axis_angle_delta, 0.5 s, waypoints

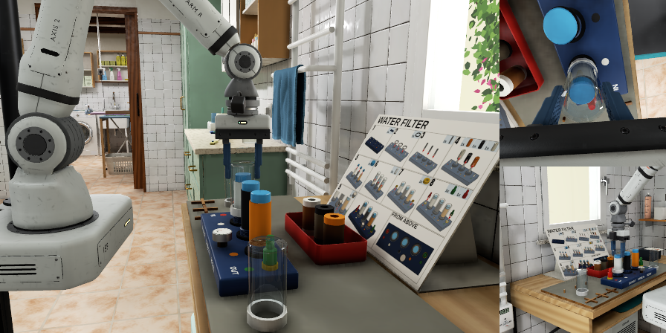R 441 33 153, 0 0 -100, -100 3 0, 51. Base. Camera 422 -761 309, 4 98 -18, 100 -4 0

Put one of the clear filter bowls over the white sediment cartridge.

position: 0.1 0.0 -0.4; gripper: 4.1
base: 0.0 0.0 0.0
